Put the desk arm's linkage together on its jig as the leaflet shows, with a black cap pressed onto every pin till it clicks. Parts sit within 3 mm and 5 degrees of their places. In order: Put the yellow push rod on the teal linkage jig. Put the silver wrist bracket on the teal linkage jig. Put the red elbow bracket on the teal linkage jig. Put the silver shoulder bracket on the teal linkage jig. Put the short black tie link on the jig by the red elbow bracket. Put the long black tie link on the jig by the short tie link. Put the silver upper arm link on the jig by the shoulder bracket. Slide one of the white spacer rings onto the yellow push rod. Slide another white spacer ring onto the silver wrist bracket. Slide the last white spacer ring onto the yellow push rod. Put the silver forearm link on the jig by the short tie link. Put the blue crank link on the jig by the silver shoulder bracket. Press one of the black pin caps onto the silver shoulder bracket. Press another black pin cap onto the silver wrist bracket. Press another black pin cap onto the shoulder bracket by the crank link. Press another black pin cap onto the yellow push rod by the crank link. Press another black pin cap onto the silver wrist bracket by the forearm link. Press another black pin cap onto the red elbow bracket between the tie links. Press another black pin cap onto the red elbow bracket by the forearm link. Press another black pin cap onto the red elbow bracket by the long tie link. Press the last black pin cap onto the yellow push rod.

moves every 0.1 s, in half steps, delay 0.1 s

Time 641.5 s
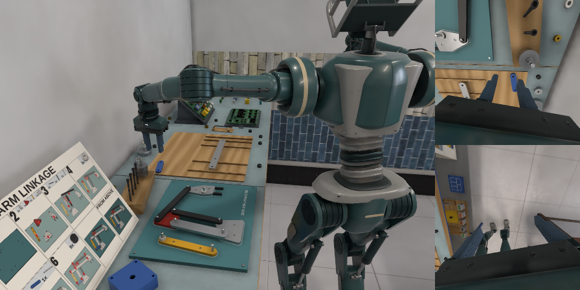C525 R653606640500600501598500519110e704569588 L442632520503599513403500524041e489555459

L460498489511432499500
L460498487512432501500e505502491
L461500485510432503500
L461498485511432506500
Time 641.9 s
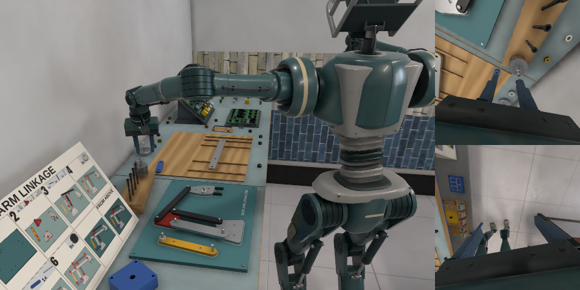C525 R653606640500600501598500519110e704569588 L433632518495598521403500474041e490555458

L462500483509432507500
L463500482509432507500
L463498479507432508500
L463498479507432508500e502486504
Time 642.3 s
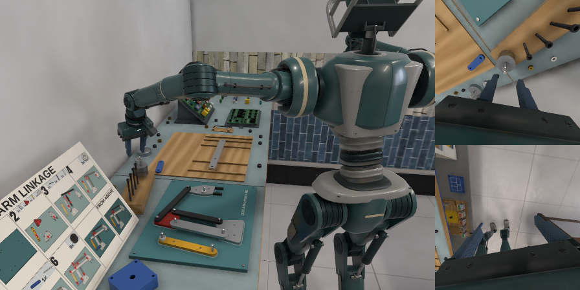C525 R653606640500600501598500519110e704569588 L425632514479596521429500430041e491551457

L464498475507432511500e502486504
L465498473506432512500e497486510
L466498472503432512500e494484518
L468500470501432511500e490490523
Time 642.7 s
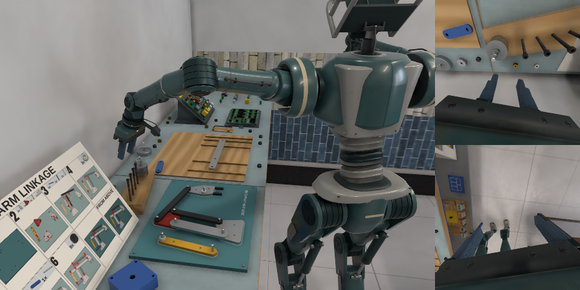C525 R653606640500600501598500519110e704569588 L418631509464593511471500404041e490549460

L469502468501430511500e487500523
L471504465499430512500
L473506464499430512500
L475508463496432512500
